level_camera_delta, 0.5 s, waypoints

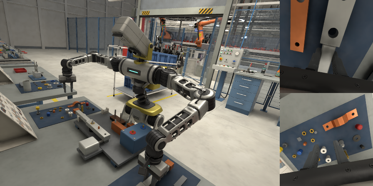R -506 441 1115, 0 100 1, 81 0 58, 36. L 96 553 467, 0 100 0, -72 0 70, 28. Base. Camera 588, 3 34 94, 99 -10 0

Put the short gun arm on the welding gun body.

R500500501 L442354612499460500472 B500500500
